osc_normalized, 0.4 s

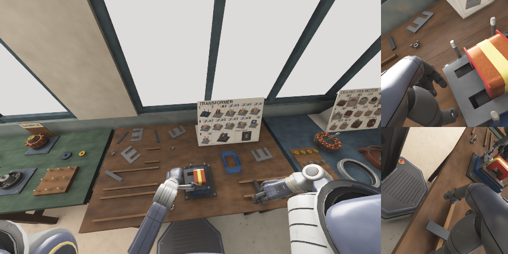R 206 -387 853, -2 0 -100, -2 100 0, 96, tips 15 -12 123, 24 105 124, 7 106 126, -10 40 66, -21 39 59. L 337 12 843, 0 -19 -98, -100 0 0, 24, tips 15 -20 124, 15 -74 125, 6 -43 74, -10 -40 66, -21 -40 59. Base. Camera 108 -10 1541, 65 -7 -76, -10 -99 0

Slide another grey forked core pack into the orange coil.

[0.000, 0.000, 0.000, 0.000, 0.000, 0.000, -1.00, 0.000, 0.000, 0.000, 0.000, 0.000, 0.000, 0.000, 0.000, 0.000, 0.000, 0.000, 0.000, 0.000, 0.000, 0.000, 0.005, -0.039, 0.007, 0.002, 0.000, -0.032, 0.51, 0.000, 0.000, 0.000, 0.000, 0.000, 0.000, 0.000, 0.000, 0.000, 0.000, 0.000, 0.000, 0.000, 0.000, 0.000, 0.000, 0.000, 0.000]
